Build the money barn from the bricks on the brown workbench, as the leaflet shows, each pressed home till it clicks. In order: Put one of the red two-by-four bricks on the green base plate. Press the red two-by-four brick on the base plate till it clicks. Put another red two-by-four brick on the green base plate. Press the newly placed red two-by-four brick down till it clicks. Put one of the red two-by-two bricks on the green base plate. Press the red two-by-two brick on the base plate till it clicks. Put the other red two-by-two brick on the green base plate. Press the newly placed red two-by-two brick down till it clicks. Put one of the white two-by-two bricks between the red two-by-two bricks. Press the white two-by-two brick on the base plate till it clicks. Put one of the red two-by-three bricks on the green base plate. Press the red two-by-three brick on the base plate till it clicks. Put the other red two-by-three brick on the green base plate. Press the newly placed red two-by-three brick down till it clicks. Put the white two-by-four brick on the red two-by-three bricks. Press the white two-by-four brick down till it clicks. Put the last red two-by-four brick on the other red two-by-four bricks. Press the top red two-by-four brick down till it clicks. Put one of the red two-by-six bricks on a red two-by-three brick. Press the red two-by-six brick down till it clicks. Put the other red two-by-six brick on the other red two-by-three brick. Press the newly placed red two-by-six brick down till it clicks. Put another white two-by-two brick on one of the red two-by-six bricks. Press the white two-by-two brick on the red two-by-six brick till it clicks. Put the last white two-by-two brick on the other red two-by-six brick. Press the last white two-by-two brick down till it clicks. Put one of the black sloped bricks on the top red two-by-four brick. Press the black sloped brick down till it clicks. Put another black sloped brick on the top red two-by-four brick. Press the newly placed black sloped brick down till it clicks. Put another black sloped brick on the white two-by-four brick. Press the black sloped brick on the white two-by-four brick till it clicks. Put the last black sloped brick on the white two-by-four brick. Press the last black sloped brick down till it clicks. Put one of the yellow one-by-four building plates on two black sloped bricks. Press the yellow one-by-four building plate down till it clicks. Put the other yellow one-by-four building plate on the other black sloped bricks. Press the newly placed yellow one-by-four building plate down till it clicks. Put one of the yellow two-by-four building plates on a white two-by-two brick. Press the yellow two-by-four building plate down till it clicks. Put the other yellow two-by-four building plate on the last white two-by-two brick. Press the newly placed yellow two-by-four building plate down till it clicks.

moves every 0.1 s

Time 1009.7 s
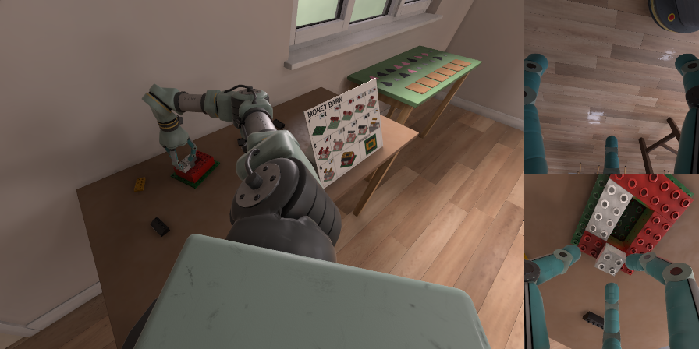C547 R426639392500600500587500451051t500453647i523514646m477513647e493573369 L457581080500600500522500597142t500582647i571459647m429459647e407528127 E422547

Rt500511500i493496501m507496501
Rt500510503i494496501m506496501
Rt500508504i494496501m506496501
Rt500508503i493495500m507496500
Rt500513501i492495499m508495499
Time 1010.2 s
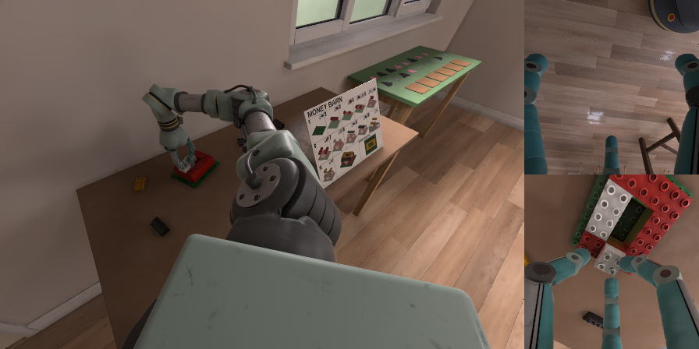C547 R426639392500600500587500451030t500465651i515509648m485509648e493573369 L457581080500600500522500597142t500582647i571459647m429459647e407528127 E422547

Rt500516499i491495498m509495498
Rt500516498i492495498m508495498
Rt500517496
Rt500515496
Rm502499499
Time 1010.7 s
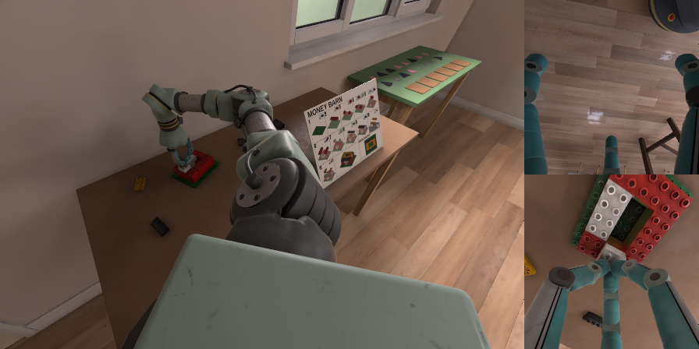C547 R426639392500600500587500451001t500490647i507503646m493503646e493574369 L457581080500600500522500597142t500582647i571459647m429459647e407528127 E422547

hold
Rt500503499
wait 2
R501503500
R500507500
R500512500
R500513500
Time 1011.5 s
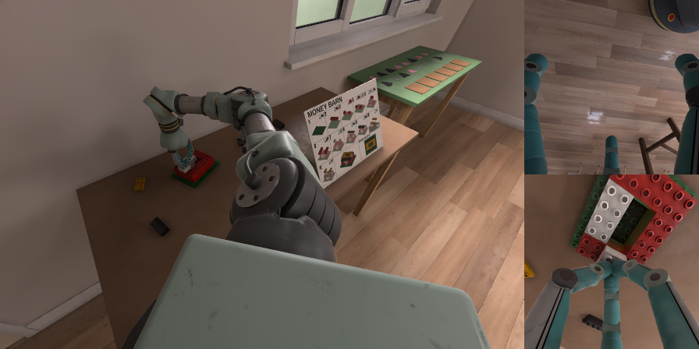C547 R426641392500600500587500451000t500492646i507504646m493504646e492574369 L457581080500600500522500597142t500582647i571459647m429459647e407528128 E422547

R501513500t500503499i498499499
R501513499t500504498i497498498
Rt500504498i496496497
Rt500505498i496495497
R502507499t500505499i495494497
